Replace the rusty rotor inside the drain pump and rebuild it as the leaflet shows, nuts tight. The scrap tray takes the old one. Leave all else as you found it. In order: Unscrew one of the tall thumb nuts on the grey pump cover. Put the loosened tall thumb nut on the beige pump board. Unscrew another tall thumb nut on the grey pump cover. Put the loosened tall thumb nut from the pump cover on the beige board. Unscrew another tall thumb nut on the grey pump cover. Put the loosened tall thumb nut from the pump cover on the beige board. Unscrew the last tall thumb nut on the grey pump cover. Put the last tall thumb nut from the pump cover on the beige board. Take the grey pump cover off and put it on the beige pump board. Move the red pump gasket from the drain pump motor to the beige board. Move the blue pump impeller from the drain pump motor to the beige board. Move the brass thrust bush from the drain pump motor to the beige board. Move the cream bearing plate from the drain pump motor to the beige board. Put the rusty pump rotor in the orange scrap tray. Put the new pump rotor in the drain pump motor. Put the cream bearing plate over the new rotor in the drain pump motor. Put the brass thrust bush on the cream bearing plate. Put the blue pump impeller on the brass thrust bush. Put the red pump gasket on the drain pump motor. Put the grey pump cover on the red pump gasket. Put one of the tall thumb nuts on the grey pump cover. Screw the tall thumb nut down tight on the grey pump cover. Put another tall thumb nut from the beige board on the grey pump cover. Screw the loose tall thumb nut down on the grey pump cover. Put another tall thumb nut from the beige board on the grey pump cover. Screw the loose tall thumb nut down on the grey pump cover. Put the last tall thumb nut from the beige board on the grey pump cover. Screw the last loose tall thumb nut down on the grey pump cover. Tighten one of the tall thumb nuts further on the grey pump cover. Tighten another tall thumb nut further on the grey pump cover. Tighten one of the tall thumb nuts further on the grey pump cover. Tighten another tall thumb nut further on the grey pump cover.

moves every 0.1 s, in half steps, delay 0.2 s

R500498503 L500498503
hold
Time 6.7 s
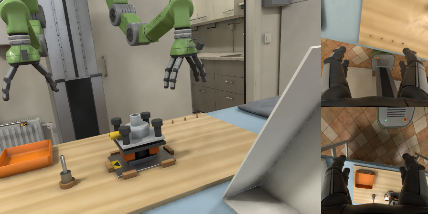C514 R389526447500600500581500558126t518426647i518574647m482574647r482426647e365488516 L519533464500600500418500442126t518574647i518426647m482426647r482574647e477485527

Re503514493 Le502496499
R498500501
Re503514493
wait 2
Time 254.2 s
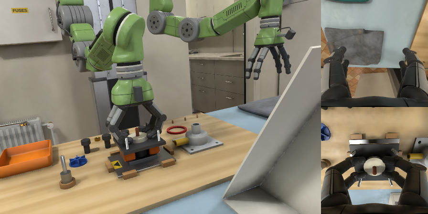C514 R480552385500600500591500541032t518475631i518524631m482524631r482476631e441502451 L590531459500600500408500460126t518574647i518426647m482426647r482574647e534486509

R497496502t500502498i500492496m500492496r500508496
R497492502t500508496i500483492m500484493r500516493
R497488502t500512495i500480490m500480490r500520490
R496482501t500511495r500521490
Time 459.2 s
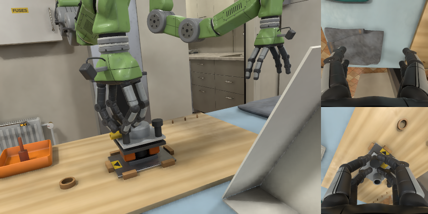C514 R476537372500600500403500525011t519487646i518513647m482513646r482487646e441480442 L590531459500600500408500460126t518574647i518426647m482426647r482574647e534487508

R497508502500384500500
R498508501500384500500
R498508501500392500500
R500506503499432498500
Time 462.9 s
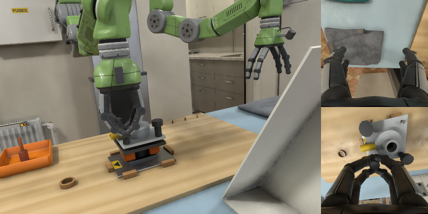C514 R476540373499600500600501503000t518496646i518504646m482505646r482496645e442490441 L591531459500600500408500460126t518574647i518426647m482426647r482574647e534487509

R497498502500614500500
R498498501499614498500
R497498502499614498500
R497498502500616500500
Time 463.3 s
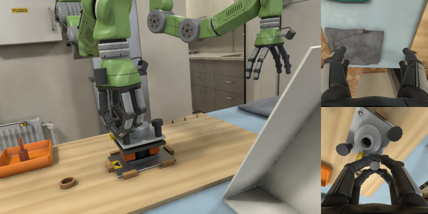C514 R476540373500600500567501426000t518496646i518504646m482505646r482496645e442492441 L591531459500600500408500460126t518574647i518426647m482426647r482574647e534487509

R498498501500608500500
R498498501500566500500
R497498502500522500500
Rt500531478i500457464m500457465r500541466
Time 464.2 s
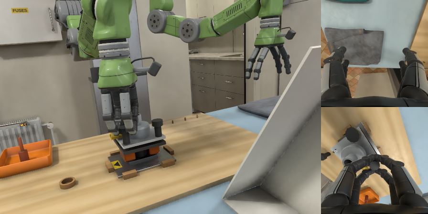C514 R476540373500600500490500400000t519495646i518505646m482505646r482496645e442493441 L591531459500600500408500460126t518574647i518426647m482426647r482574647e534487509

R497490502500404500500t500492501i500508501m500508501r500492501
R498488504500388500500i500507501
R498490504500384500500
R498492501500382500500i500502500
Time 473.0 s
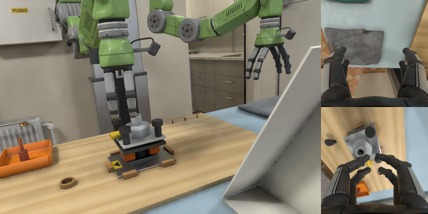C514 R476530378500600500530500405019t518482646i518517646m482517647r482482647e442492444 L590531459500600500408500460126t518574647i518426647m482426647r482574647e534487508

R503500549501392502500
R503500549503392500500
R503500549503392500500
R503502549500390500500
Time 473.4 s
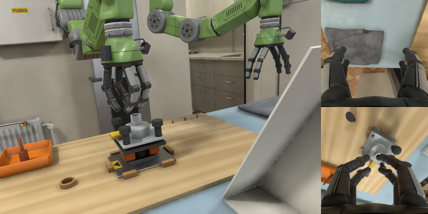C514 R477530389500600500590500456019t518482646i518517646m482517647r482482647e440492452 L590530459500600500408500460126t518574647i518426647m482426647r482574647e534487508

R501510550500390500500
R501522550501392502500
R503532549501392502500
R502538548500392500500
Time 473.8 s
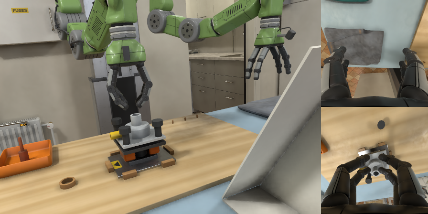C514 R478532400500600499593500537019t518482646i518517646m482517647r482482647e437493461 L590530459500600500408500460126t518574647i518426647m482426647r482574647e534487508

R503538549502392499500
R502538548502394499500
R502534545500402500500
R500530542500412500500
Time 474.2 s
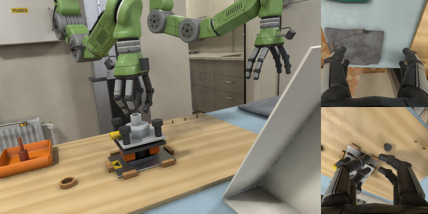C514 R479541410500600500536500593019t518482646i518517646m482517647r482482647e433496470 L591531459500600500408500460126t518574647i518426647m482426647r482574647e534487508

R501526536500424500500
R501522529500438500500
R499516523500450500500
R500512517500464500500
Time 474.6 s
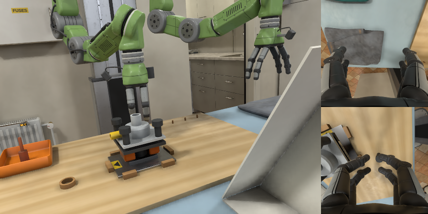C514 R479547418500600500478500597019t518482646i518517646m482517647r482482647e430497476 L590530459500600500408500460126t518574647i518426647m482426647r482574647e534487508

R498508511500478500500
hold
hold
hold
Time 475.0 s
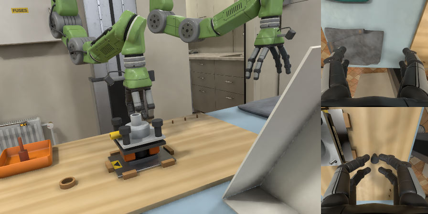C514 R480549420500600500460500592019t518482646i518517646m482517647r482482647e429497477 L590531459500600500408500460126t518574647i518426647m482426647r482574647e534487508

R500516503
R499530506
R498528504
R498520501
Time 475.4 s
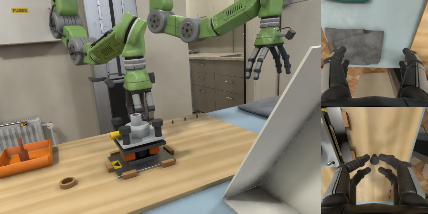C514 R480552420500600500460500592019t518482646i518517646m482517647r482482647e429499478 L590531459500600500408500460126t518574647i518426647m482426647r482574647e534487508

R498514501
R497510502
hold
hold
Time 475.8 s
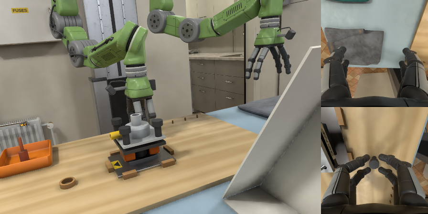C514 R480556420500600500460500592019t518482646i518517646m482517647r482482647e429500478 L590531459500600500408500460126t518574647i518426647m482426647r482574647e534487508

R498500501
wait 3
Rt500504500i500495500m500495500r500506500
hold
Rt500504500i500495500m500495500
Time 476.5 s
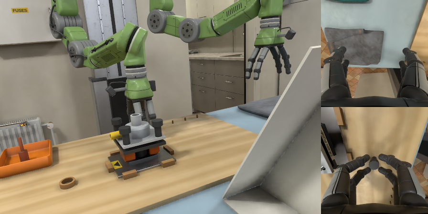C514 R480556420500600500460500592018t518483646i518517647m482516647r482483647e429500478 L591531459500600500408500460126t518574647i518426647m482426647r482574647e534487508

Rt500504500i500495500m500495500r500506500
Rt500504500i500495500m500495500r500506500
Rt500504500i500495500m500495500r500506500
Rt500504500i500495500m500494500r500506500
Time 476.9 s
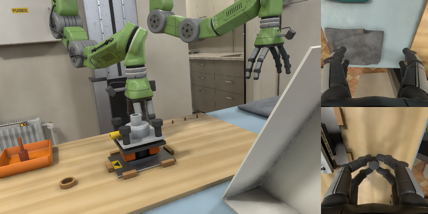C514 R480556420500600500460500592005t518489646i518510647m482509647r482491647e429500478 L590531459500600500408500460126t518574647i518426647m482426647r482574647e534487508

Rt500504500i500495500
Rt500504500
Rt500501500i500497499m500496498r500505498
Rt500505498i500492496m500490496r500510495
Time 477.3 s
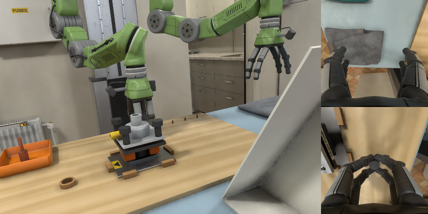C514 R480556420500600500460500592000t518492647i518507647m482507648r482493648e429500478 L591531459500600500408500460126t518574647i518426647m482426647r482574647e534487508

Rt500509496i500486494m500485493r500515493
Rt500510495i500485493m500484492r500516492
hold
hold
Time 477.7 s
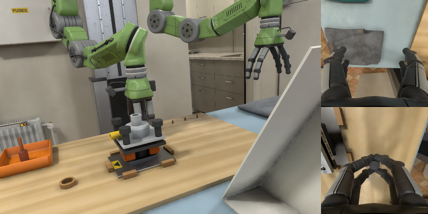C514 R480556420500600500460500592000t518493646i518505647m482506647r482495647e429500478 L590531459500600500408500460126t518574647i518426647m482426647r482574647e534487508

R498496501
R498492501
R498490501
R497486502
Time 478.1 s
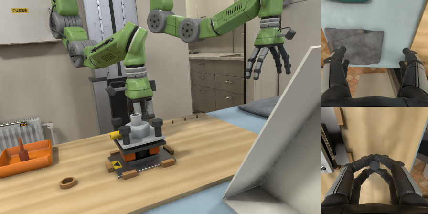C514 R480555420500600500460500592000t518494646i518505647m482506647r482495647e429500478 L590531459500600500408500460126t518574647i518426647m482426647r482574647e534487508

R497480502
R498476501500496500500
R499476496500482500500
R501476487500466500500
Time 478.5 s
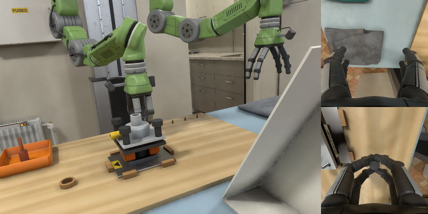C514 R480552421500600500459500591000t518494646i518505647m482506647r482495647e429499478 L590531459500600500408500460126t518574647i518426647m482426647r482574647e534487508

R503468480500446500500
R506458474500428500500
R507448468500412500500
R506444464500402500500
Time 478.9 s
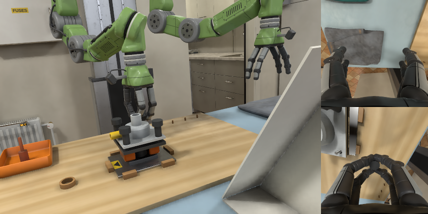C514 R481545416500600500427500568000t518494646i518505647m482506647r482495647e431494474 L590531459500600500408500460126t518574647i518426647m482426647r482574647e534487508

R507448465500398500500
R506456467500398500500
R506466467500400500500
R506478467500404500500
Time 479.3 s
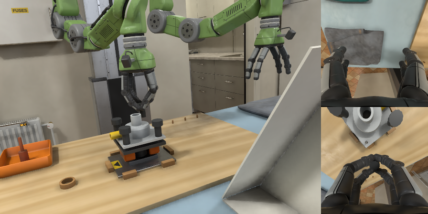C514 R483534408500600500400500499000t518494646i518505647m482506647r482495647e435484468 L591531459500600500408500460126t518574647i518426647m482426647r482574647e534487508

R505486469499412498500
R504490475499422498500
R502494479500434500500
R503500483500444500500
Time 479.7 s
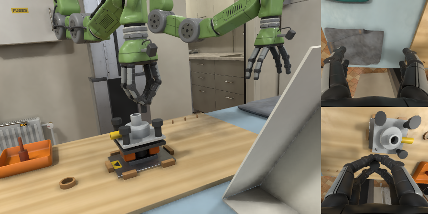C514 R485530401500600500422500437000t518494646i518505647m482506647r482495647e438478463 L591531459500600500408500460126t518574647i518426647m482426647r482574647e534487508

R502506486499456498500
R500510490499470498500
R498512497499484498500
R497514500
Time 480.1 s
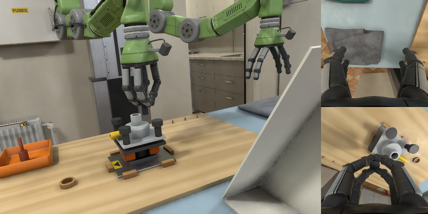C514 R486532398500600500449500414000t518494646i518505647m482506647r482495647e440477460 L591531459500600500408500460126t518574647i518426647m482426647r482574647e534487508

R497512502
R500506503
R498502501
R498500501
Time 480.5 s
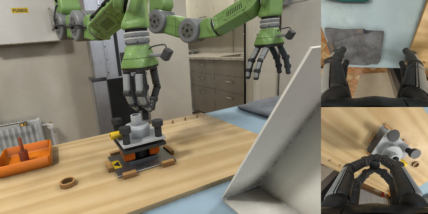C514 R486534398500600500450500414000t518494646i518505647m482506647r482495647e440478460 L590531459500600500408500460126t518574647i518426647m482426647r482574647e534487508

Re502476496
Re502476496
Re502480496
Re502482496
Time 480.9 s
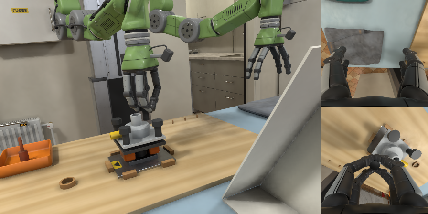C514 R486534398500600500450500414000t518494646i518505647m482506647r482495647e440477460 L591531459500600500408500460126t518574647i518426647m482426647r482574647e534487508

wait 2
R497500502
R496500501
R496504501
R497506502
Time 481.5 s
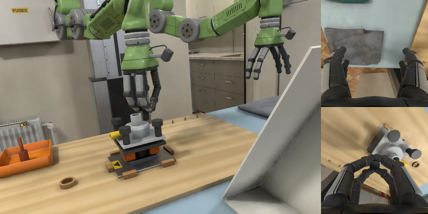C514 R485535398500600500450500414000t518494646i518505647m482506647r482495647e439477460 L591531459500600500408500460126t518574647i518426647m482426647r482574647e534487508

R497508502
R498510501
R498510501
R498510501
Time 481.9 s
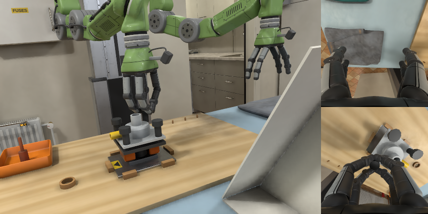C514 R485536398500600500450500414000t518494646i518505647m482506647r482495647e439478460 L590531459500600500408500460126t518574647i518426647m482426647r482574647e534487508

R498508501
R498506501
hold
Rt500508497i500488494m500486494r500514493
